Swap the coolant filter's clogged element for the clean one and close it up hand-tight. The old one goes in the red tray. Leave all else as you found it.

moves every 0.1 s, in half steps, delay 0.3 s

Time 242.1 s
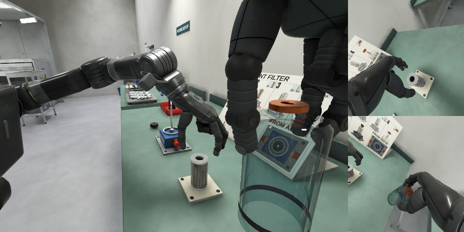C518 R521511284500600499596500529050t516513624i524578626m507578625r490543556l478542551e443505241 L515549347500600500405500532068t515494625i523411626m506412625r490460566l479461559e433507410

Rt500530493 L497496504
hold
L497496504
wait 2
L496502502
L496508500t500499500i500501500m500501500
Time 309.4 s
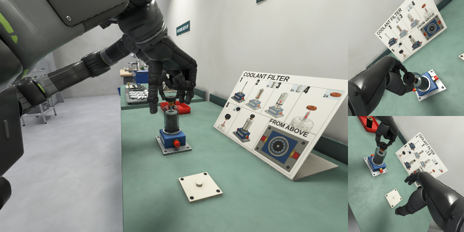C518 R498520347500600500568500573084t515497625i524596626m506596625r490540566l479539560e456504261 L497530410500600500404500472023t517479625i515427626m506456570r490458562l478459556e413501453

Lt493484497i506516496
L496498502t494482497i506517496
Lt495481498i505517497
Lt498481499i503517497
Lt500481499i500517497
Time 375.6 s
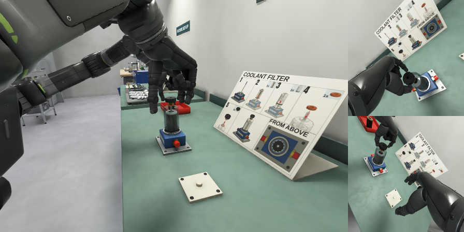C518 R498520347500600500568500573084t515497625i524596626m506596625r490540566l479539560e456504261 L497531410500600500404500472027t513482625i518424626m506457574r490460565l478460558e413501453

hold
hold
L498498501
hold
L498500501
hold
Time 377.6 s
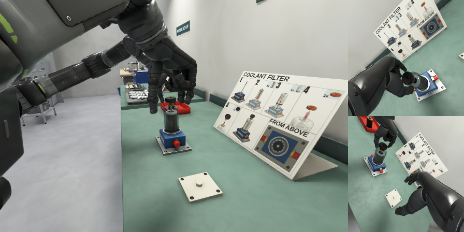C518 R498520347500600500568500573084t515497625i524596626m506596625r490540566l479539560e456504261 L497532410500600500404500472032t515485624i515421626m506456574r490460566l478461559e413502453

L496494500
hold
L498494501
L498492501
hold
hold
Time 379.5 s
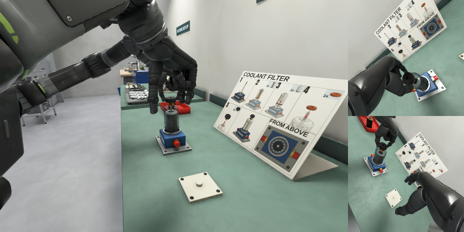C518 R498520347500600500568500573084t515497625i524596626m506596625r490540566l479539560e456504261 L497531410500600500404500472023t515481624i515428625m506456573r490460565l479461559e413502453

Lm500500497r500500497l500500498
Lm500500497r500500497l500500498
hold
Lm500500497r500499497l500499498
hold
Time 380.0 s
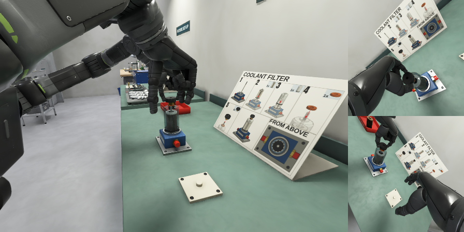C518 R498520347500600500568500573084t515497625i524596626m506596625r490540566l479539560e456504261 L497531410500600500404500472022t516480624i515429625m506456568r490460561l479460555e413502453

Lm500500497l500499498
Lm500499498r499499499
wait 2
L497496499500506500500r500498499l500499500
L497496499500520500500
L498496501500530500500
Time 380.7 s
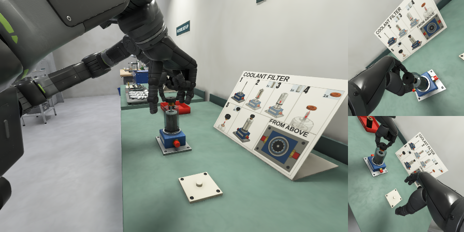C518 R498520347500600500568500573084t515497625i524596626m506596625r490540566l479539560e456504261 L497531410500600500404500472023t516480624i515429625m506455563r490458557l478459551e413502453

L496496500500534500500
L496498500499534498500t497487497
L496498502499534498500
L497498504500534500500
L499498503500534500500t494489498
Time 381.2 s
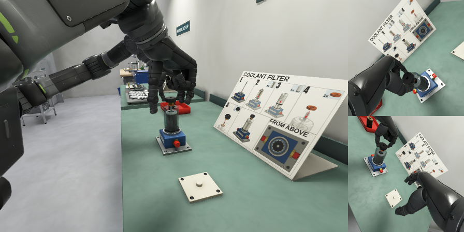C518 R498520347500600500568500573084t515497625i524596626m506596625r490540566l479539560e456504261 L497531410500600500400500491022t519479625i515429625m506455563r490457556l478458551e413504455

L499498503500534500500
L497498504500530500500
L497498504500522500500t492488497
L496498502500514500500
L496498502500512500500
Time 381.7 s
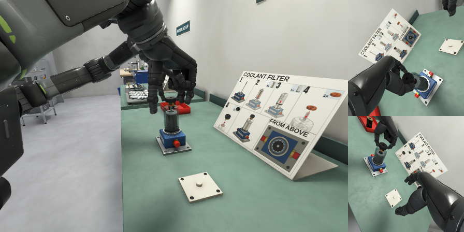C518 R498520346500600500568500573084t515497625i524596626m506596625r490540566l479539560e456504261 L497531409500600500402500519022t519480625i515429625m506455563r490457556l478458551e412508457

L498498501500512500500
L498498501500512500500
L497498499500512500500
L497498499500514500500
L498498501500500500500
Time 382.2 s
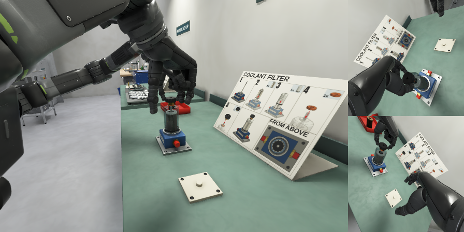C518 R498520347500600500568500573084t515497625i524596626m506596625r490540566l479539560e456504261 L497531409500600500405500531023t518480624i514429625m506455563r490457556l478458551e412510458

Lt492488497i503514497
hold
hold
hold
L498498501t495489498i502511498
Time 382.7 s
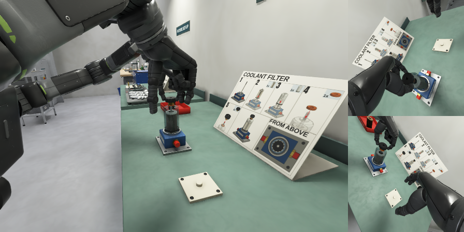C518 R498520346500600500568500573084t515497625i524596626m506596625r490540566l479539560e456504261 L497531409500600500406500533023t516480624i515430625m506455563r490457556l478458551e412510458

Lt498495499i501505499
Lt500501500i500499500
Li499498500
L497498504t500502500i500498500
Lt500502500i500498500
Lt500504500i500496500
hold
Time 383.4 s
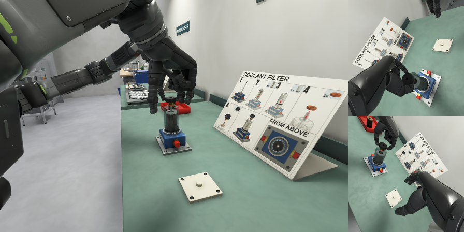C518 R498520347500600500568500573084t515497625i524596626m506596625r490540566l479539560e456504261 L497531409500600500406500533025t517482624i516428625m506455563r490457556l478458551e412510458

Lt499501500i499496500m500501502r500501502l500501501
Lm500501506r500503503l500502503
Lm500502507r500504505l501502506
Lt499499500m500501507r500501506l500501504
Lm500500505r500500505l500500502
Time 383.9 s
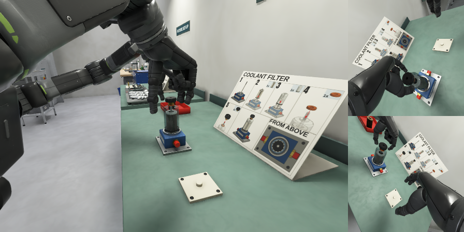C518 R498520347500600500568500573084t515497625i524596626m506596625r490540566l479539560e456504261 L497531409500600500406500533031t517485624i516424625m506455563r490457556l478458551e412510458

Lm500499504r500500503l500500502
Lr500500502
Lr500500502
Ll500500502
L498498501500498500500
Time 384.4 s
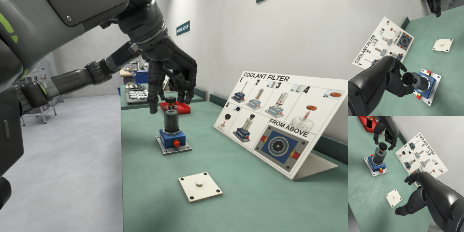C518 R498520347500600500568500573084t515497625i524596626m506596625r490540566l479539560e456504261 L497531409500600500406500533030t515484624i515422625m506457573r490460564l478460556e412510458

Lr500500501l501500501
L498498501500496500500l501501501
hold
hold
hold
L496496502
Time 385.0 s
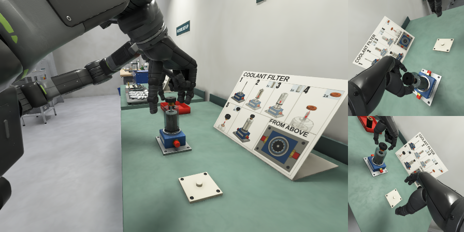C518 R498520347500600500568500573084t515497625i524596626m506596625r490540566l479539560e456504261 L497531409500600500405500532030t515484624i515422625m506456574r490460566l479460559e412510458

hold
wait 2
Lt500496500i500505500
Lt500495500
Li500505500
Lt500499500i500505500
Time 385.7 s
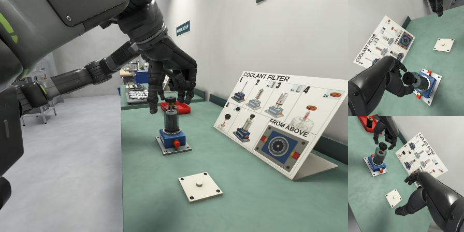C518 R498520347500600500568500573084t515497625i524596626m506596625r490540566l479539560e456504261 L497531410500600500405500531030t515484624i515422625m506456574r490460566l479461560e412510458

Lt500498500i500503500
Lt500493499i501508499m500500498r500500498l500500498
Lt501488498i502512497m500500497r500500497
Lt501487498i502513497m500500497l501500497
Lt501486498i502514497m500500497r500500497l501499497
Li501514497m500500497r500500497
Lt500486497m500500497r500500497l500500498
Lm500500497r500500497l500500498
hold
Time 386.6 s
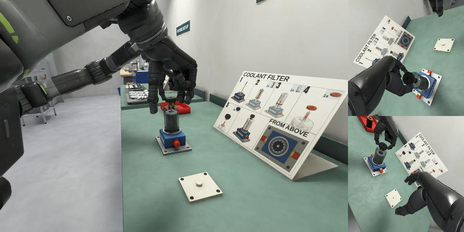C518 R498520347500600500568500573084t515497625i524596626m506596625r490540566l479539560e456504261 L497531410500600500405500531023t516480624i516428625m507456571r490460563l479461557e412510458

Lm500500497r500499497l500499498
hold
Lm500500497l500499498
Lm500499498r499499498l500499498
hold
hold
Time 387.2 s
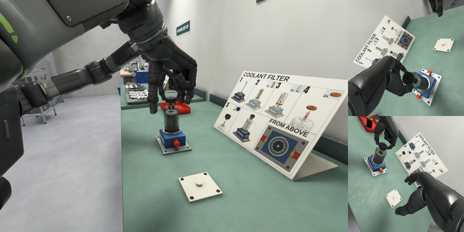C518 R498520347500600500568500573084t515497625i524596626m506596625r490540566l479539560e456504261 L497531410500600500405500531023t515480624i515428625m507456565r490459558l479460553e412510458

Lm500500499r500498499
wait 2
L497498499500504500500
L497498499500512500500
L498498501500520500500
L498498501500524500500
L497498499500524500500
L497498499499524498500
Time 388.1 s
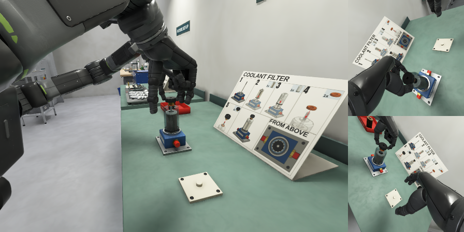C518 R498520347500600500568500573084t515497625i524596626m506596625r490540566l479539560e456504261 L497531409500600500406500534023t516480624i514428625m507455563r490457556l478459551e412510458

L498498501499524498500
L498498501500524500500
L498498501500524500500t496487497
L497498499500524500500
L497498499500524500500
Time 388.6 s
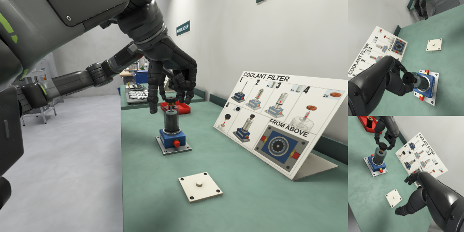C518 R498520347500600500568500573084t515497625i524596626m506596625r490540566l479539560e456504261 L497531409500600500415500553022t518479624i514429625m507455563r490457556l478459551e413513458

L497498499500524500500
L497498499500522500500
L498498501500516500500t494488498i503514497
L497498499500512500500
L497498499500510500500
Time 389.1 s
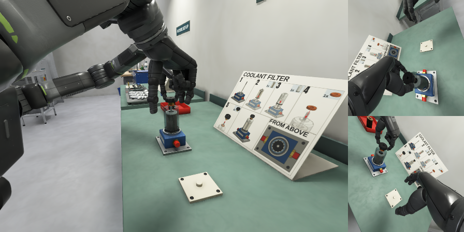C518 R498520347500600500568500573084t515497625i524596626m506596625r490540566l479539560e456504261 L497531409500600500427500569022t519479624i514429625m507455563r490457556l478459551e415514456

L497498499500510500500t492487497
L496498502500508500500
L496498502500508500500
L497498499500498500500
hold
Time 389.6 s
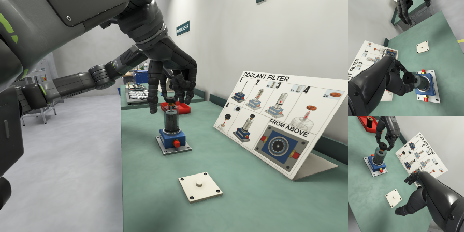C518 R498520347500600500568500573084t515497625i524596626m506596625r490540566l479539560e456504261 L497531409500600500435500576022t519479624i514429625m507455563r490457556l478459551e417515454

hold
Lt492487497
hold
Lt495492499i502509499
Lt499499500i500501500
Lt500501500i500499500
L498498501t500501500i500498500
Lt499502500i500498500
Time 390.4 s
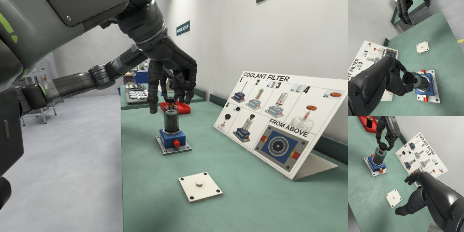C518 R498520347500600500568500573084t515497625i524596626m506596625r490540566l479539560e456504261 L497531409500600500434500575023t518480624i514429625m507455563r490457556l478459551e417515454

Lt499502500i500498500
Lt500504500i500497500
hold
Lt499501500i501497500m500501505r500502504l500500503
Lt498500500m500502507r500501504l500501503
Lm500501509r500502507l501502506
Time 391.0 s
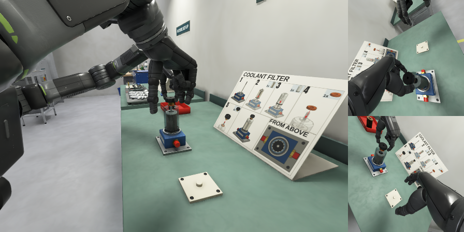C518 R498520347500600500568500573084t515497625i524596626m506596625r490540566l479539560e456504261 L497531409500600500435500576029t518484625i514424626m507455562r490457556l478459551e417515454

Lt498499500m500500506l500501503
Lm500499505r500500504l500500503
Lr500500502l500500502
Lr500500502
hold
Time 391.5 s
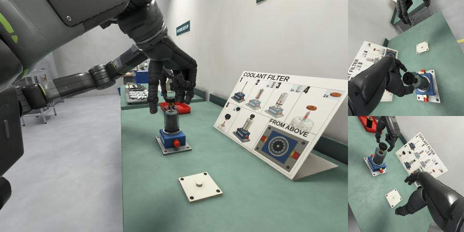C518 R498520347500600500568500573084t515497625i524596626m506596625r490540566l479539560e456504261 L497531409500600500435500576030t516484625i515422626m507457572r490459563l478460556e417515454

Lt500498500i500502500r500501502l501501502
Lt500495500i500505500
Lt500495500i500505500r500500501
Lt500495500i500506500
Lt500501500i500506500
L497498499t500496499i500505499
Lt501480495i502519495m500500498r500500498l500499498
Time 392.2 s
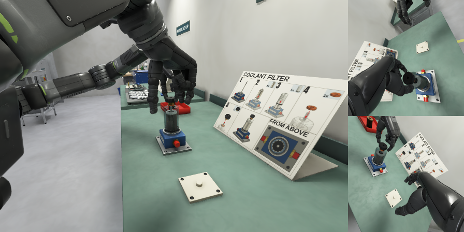C518 R498520347500600500568500573084t515497625i524596626m506596625r490540566l479539560e456504261 L497531409500600500435500576025t515481625i515426626m507456574r490460566l479461560e417515454

Lt503465489i505531489m500500497r500500497l501500497
Lt504460485i506536485m500500497
Lm500500497r500500497l501500497
Lt504461485i505538484m500500497r500500497
Lt504463486i505536485m500500497l500500497
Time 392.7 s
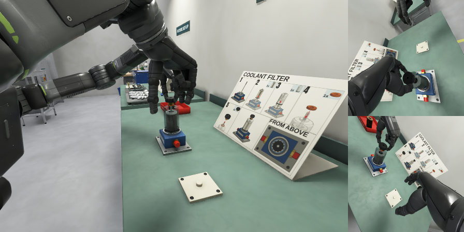C518 R498520347500600500568500573084t515497625i524596626m506596625r490540566l479539560e456504261 L497531409500600500435500576022t515479624i516429625m507456572r490460564l479461558e417515454

Lm500500497r500500497l500500498
Lt505461485i506537484m500500497l500500498
Li505538484m500500497r500499497l500499498
Lm500500497
L496498497500502500500
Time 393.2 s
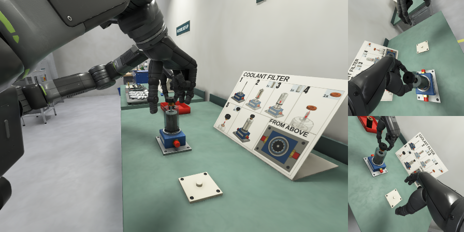C518 R498520347500600500568500573084t515497625i524596626m506596625r490540566l479539560e456504261 L497531410500600500434500576021t515478624i516429625m507456567r490460560l479461554e417515454

L496498497500504500500m500499498r499499498l500499499
L496498497500506500500
L496498497500508500500
L496498497500508500500
L496498497500508500500r500498499l500499499
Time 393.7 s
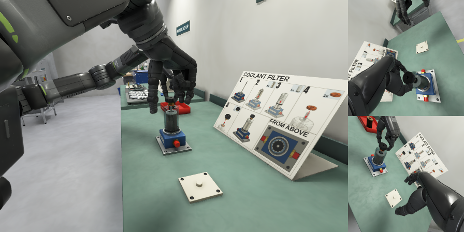C518 R498520347500600500568500573084t515497625i524596626m506596625r490540566l479539560e456504261 L497531409500600500436500577021t515478624i515429625m507456564r490459557l479460552e417515454

L496498496500508500500
L496498496500508500500
L494498496500508500500
L494498496500510500500
L494498496500510500500
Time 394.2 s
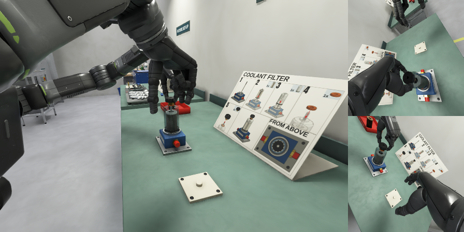C518 R498520347500600500568500573084t515497625i524596626m506596625r490540566l479539560e456504261 L497531409500600500440500580021t516478624i514429625m507455563r490457556l478458551e418515453

L496498497500508500500
L496496497500508500500
L497496499500508500500t501461485
L497498499498508501500
L495498498500508500500
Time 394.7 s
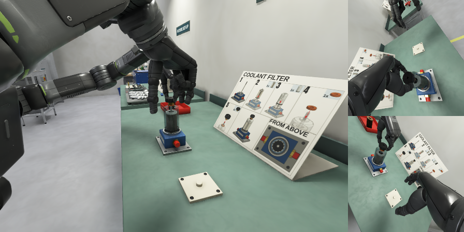C518 R498520347500600500568500573084t515497625i524596626m506596625r490540566l479539560e456504261 L497531409501600501446500584021t517478624i514429625m507455563r490457556l478458551e419515452

L495498498500508500500
L497498499500510500500
L497498499500510500500
L497498499500508500500
L496500500500508500500t498462485i507538484
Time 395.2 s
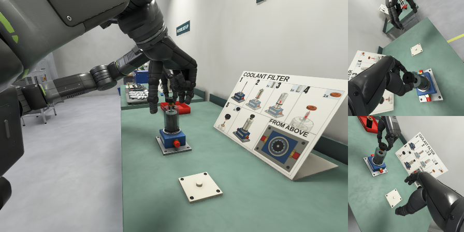C518 R498520347500600500568500573084t515497625i524596626m506596625r490540566l479539560e456504261 L497531409500600500451500587021t518478624i514429625m507455563r490457556l478458551e419515451

L496500500500508500500
L496498500500508500500
L497498499500508500500
L497498499500508500500
L497498499500508500500t496463485
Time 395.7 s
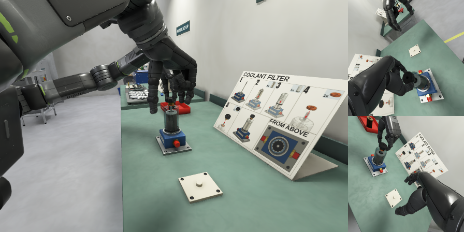C518 R498520347500600500568500573084t515497625i524596626m506596625r490540566l479539560e456504261 L497531409500600500456500590021t519478624i514429625m507455563r490457556l478458551e421515450

hold
L497498499500504500500
L497498499500504500500
hold
L497498499500504500500t495463485i507539483
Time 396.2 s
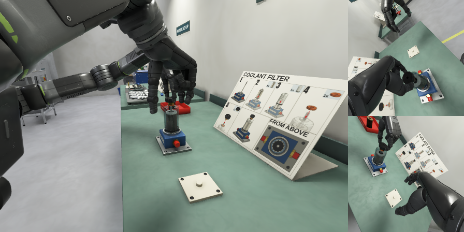C518 R498520347500600500568500573084t515497625i524596626m506596625r490540566l479539560e456504261 L497531409500600500460500592021t519478624i514429625m507455563r490457556l478458551e421515448

hold
L497498499500506500500
Lt494463486
hold
L497498499500504500500
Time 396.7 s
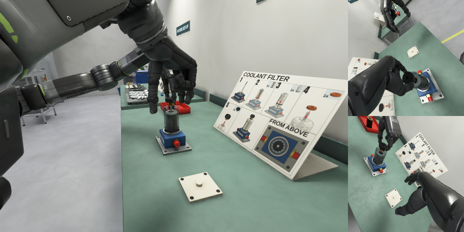C518 R498520347500600500568500573084t515497625i524596626m506596625r490540566l479539560e456504261 L497531409500600500462500592021t519477624i514429625m507455563r490457556l478458551e422515448

L497498499500506500500
L497498499500508500500t493463486
L496498500500508500500
L496498500500510500500
L497498499500510500500
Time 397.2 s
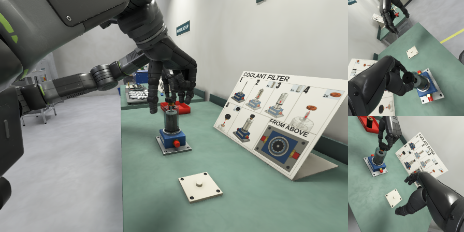C518 R498520347500600500568500573084t515497625i524596626m506596625r490540566l479539560e456504261 L497531409500600500464500593021t519478624i514429625m507455563r490457556l478458551e422515447

L497498499500510500500
L497498499502508499500
L497498499502508499500t493463485
hold
hold
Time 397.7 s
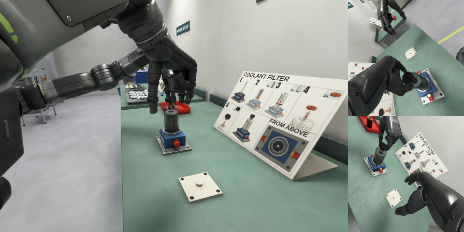C518 R498520347500600500568500573084t515497625i524596626m506596625r490540566l479539560e456504261 L496531409500600500470500595021t517478624i514429625m507455563r490457556l478458551e423515445

L497498499500504500500
L497498499500506500500
hold
L497498499500506500500
hold
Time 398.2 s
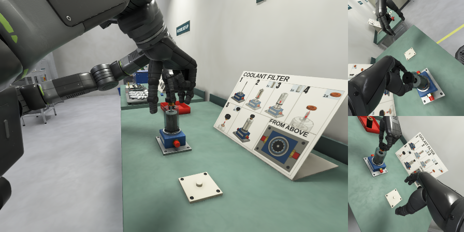C518 R498520347500600500568500573084t515497625i524596626m506596625r490540566l479539560e456504261 L496531409500600500472500596021t516478624i514429625m507455563r490457556l478458551e424515445

hold
L497498499500504500500
L497498499500506500500
L497498499500506500500
L496498497500508500500
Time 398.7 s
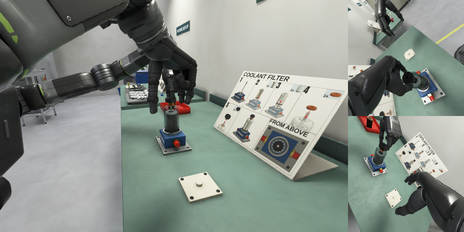C518 R498520347500600500568500573084t515497625i524596626m506596625r490540566l479539560e456504261 L496531409500600500474500597021t516478624i514429625m507455563r490457556l478458551e424514444

L496498497500508500500t493463485i507539482
hold
hold
Lt495467488i506534486
Lt497486497i503515497
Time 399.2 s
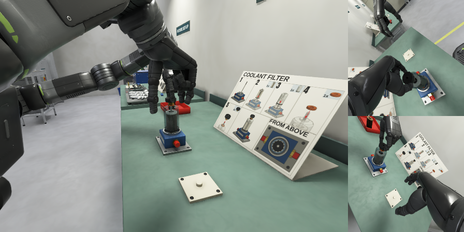C518 R498520347500600500568500573084t515497625i524596626m506596625r490540566l479539560e456504261 L496531409500600500477500597021t516478624i514429625m507455563r490457556l478458551e425514443

Lt501500500i500499500
Lt500501500i500499500
L497500499t500501500i500498500
Lt499501500i500498500
Lt499503500i500496500m500500501
Lt499509499i500490500m500501505r500500503l500501501
Lt499510499m500500506r500502506l501502505
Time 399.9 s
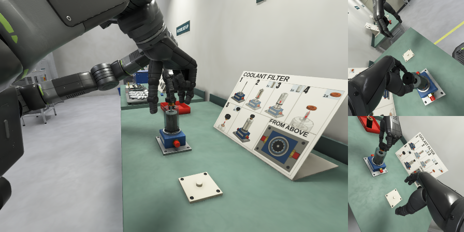C518 R498520347500600500568500573084t515497625i524596626m506596625r490540566l479539560e456504261 L496531409500600500478500598025t517481624i514427625m507455563r490457556l478458551e425514442

Lt499506500i500495500m500500506r500502504l500502504
Lt500501500m500500506r500502506l501502506
Lr500501505
Li501500500m500501504l501500504
L496498500500492500500l500500502
